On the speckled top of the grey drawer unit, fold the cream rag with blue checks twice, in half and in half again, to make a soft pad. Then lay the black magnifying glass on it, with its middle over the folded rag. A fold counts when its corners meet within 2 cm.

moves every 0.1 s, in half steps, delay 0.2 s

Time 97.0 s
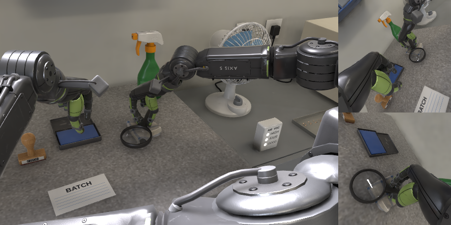C532 R487624440500600500413500549011t513530624i523554625m506559625r490543556l478542551e580561404 L457596396503598517484518403013t515473624i515434625m506456574r490460566l478461559e446571291

R503500498
hold
hold
hold
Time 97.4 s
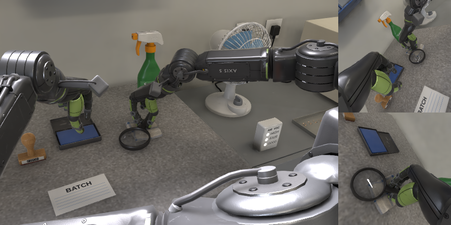C532 R487626440500600501413500549011t514530624i524555626m505558625r490543556l478542551e579562404 L457596396503598517484518403013t515473624i515434625m506456574r490460566l478461559e446571291

hold
Rt503523492i498491496m500491495r500499502l500500501
Rt501508498i500504499m501502499r500499503l501498503
Rt500497500i500512500m501509500r500498508l501498505
Rt500495500i501512500m501509500r500499505
Rt500493500i500511500m500508500
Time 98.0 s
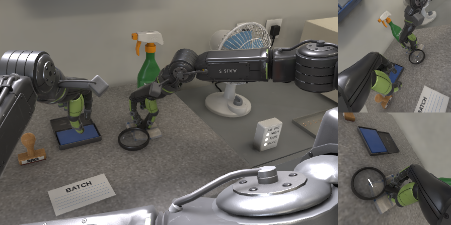C532 R487626440500600500413500549014t515531624i524558625m506561625r490542558l478541553e579562404 L457596396503598517484518403013t515473624i515434625m506456574r490460566l478461559e446571291

Rt500496500i500504500m500503500r500500502l500500502
Rt500499500
Ri500499500m500499500r500500502l500500502
Ri500499500r500500502l500500502
hold
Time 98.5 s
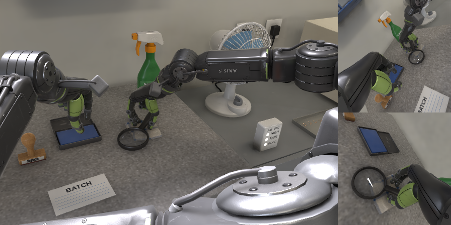C532 R487626440500600500413500549028t515525624i524569626m506569625r490541564l478540558e579562404 L457596396503598517484518403013t515473624i515434625m506456574r490460566l478461559e446571291

Rr500499501
R504496499l501499501
R504494499
R503490498
R503474498
R505458496
R508450497
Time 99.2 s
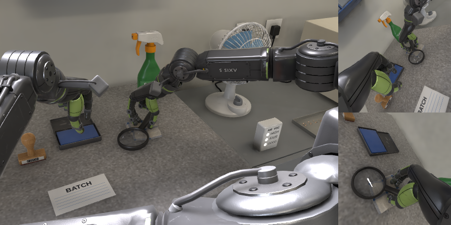C532 R487625440500600500413500549028t515526624i524568625m506568625r490540566l479539560e580562404 L457596396503598517484518403013t515473624i515434625m506456574r490460566l478461559e446571291

R515448496501500504500
R535452496505498509500
R557458491508498514500
R578462490510498520500
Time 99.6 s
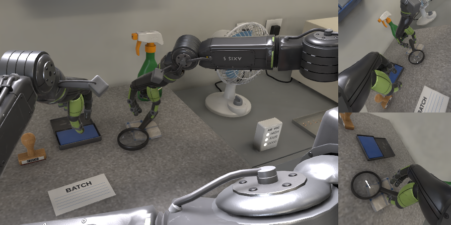C532 R488617440500600501413499549028t515526624i524568625m506568625r490540566l479539560e583556406 L457596396503598517484518403013t515473624i515434625m506456574r490460566l478461559e446571291

R590464485511496524500
R596468483511494524500
R593468483511496524500
R590468485511496524500
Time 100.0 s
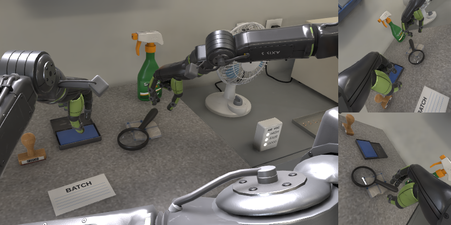C532 R503608439485598509414483547028t515526624i524568625m506568625r490540566l479539560e607551415 L457596396503598517484518403013t515473624i515434625m506456574r490460566l478461559e446571291

R584472488512496521500
R568478490508496517500
R548484493504498512500
R525492496502498506500
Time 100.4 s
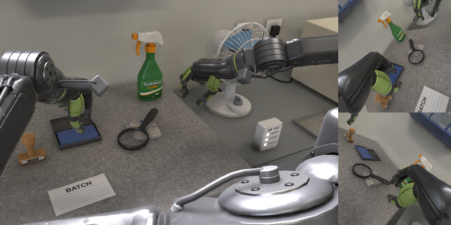C532 R521601436467593517417463542028t515526624i524568625m506568625r490540566l479539560e634554415 L457596396503598517484518403013t515473624i515434625m506456574r490460566l478461559e446571291

hold
R502498499500500500500
R502498499
hold
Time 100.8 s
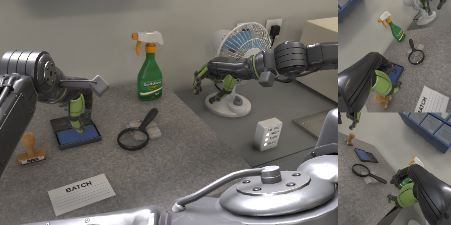C532 R527599435462591518419458540028t515526624i524568625m506568625r490540566l479539560e642556414 L457596396503598517484518403013t515473624i515434625m506456574r490460566l478461559e446571291

R503500500503500500500
R501504512508496504500
R500512523513494507500
R500518536520492512500
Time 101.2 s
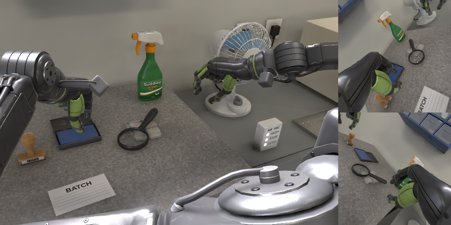C532 R527599435462590519419457540028t515526624i524568625m506568625r490540566l479539560e642556414 L457596396503598517484518403013t515473624i515434625m506456574r490460566l478461559e446571291

R498522542524488514500e505556491
R499524544527488515500e503564488
R499524544527490515500e500568484
R499524544527488515500e494570482
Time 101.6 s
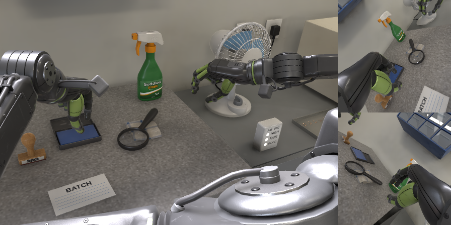C532 R526603442454584528420447527028t515526624i524568625m506568625r490540566l479539560e643564412 L457596396503598517484518403013t515473624i515434625m506456574r490460566l478461559e446571291

R499524544527488515500
R499524544527490515500
R498524542525490513500
R500520536520492512500
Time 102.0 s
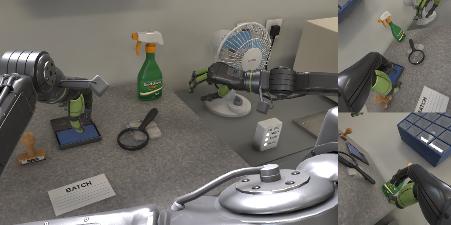C532 R525607451443573538424436511028t515526624i524568625m506568625r490540566l479539560e642578409 L457596396503598517484518403013t515473624i515434625m506456574r490460566l478461559e446570291

R500512526515494509500
R500504513509496505500
R502500503
hold
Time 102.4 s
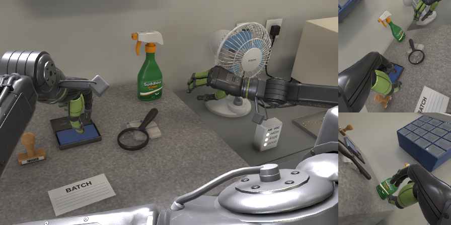C532 R524612461434560545430428493028t515526624i524568625m506568625r490540566l479539560e638585407 L457596396503598517484518403013t515473624i515434625m506456574r490460566l478461559e446570291

hold
R500502497504502499500
R500506497510504500500
R499508496514506502500
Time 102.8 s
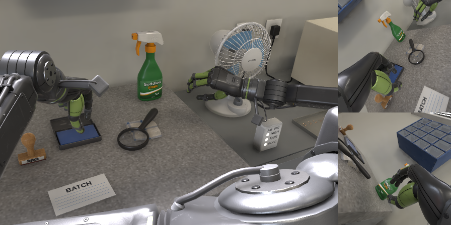C532 R524612461433559545431428491028t515526624i524568625m506568625r490540566l479539560e637586407 L457596396503598517484518403013t515473624i515434625m506456574r490460566l478461559e446570291

R501508494516506500500
R502510496517506499500
R502510499516506500500
R502508499511504501500
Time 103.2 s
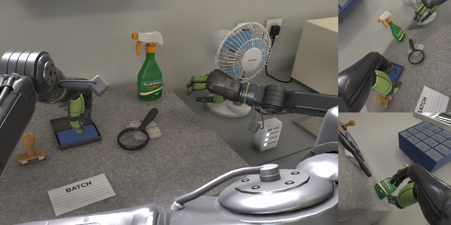C532 R523614461435554553431429487028t515526624i524568625m506568625r490540566l479539560e637592404 L457596396503598517484518403013t515473624i515434625m506456574r490460566l478461559e446570291

R503502500508502501500
hold
hold
hold
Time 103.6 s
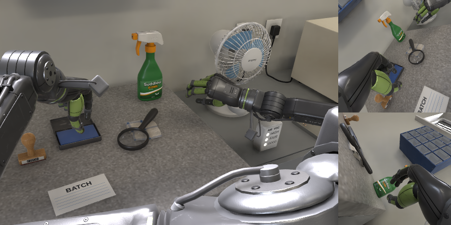C532 R523616461436549560431430482028t515526624i524568625m506568625r490540566l479539560e636597401 L457596396503598517484518403013t515473624i515434625m506456574r490460566l478461559e446570291

R491492492491502492500
R479484483481506485500
R470474478470510478500
R465472471463512473500
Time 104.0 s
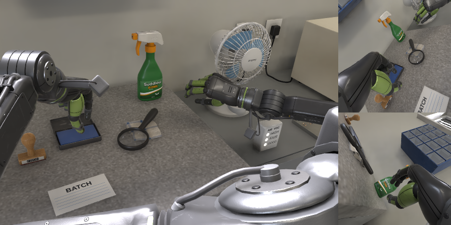C532 R522615460439554558428432486028t515526624i524568625m506568625r490540566l479539560e636595402 L457596396503598517484518403013t515473624i515434625m506456574r490460566l478461559e446570291

R461470470463514468500
R458474469461512467500
R453480469461512470500e427398537
R448492469464512470500e412402523
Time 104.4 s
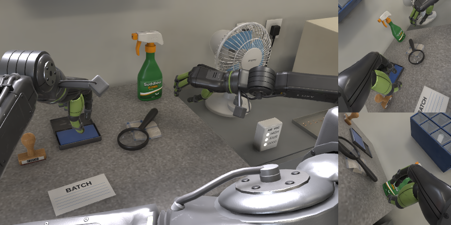C532 R515612455455575548416446507028t515526624i524568625m506568625r490540566l479539560e630581410 L457596396503598517484518403013t515473624i515434625m506456574r490460566l478461559e446570291

R441504470465512471500e397426507
R435510472466512473500e389456491
R433518469466512473500e382482475
R433516469468510475500
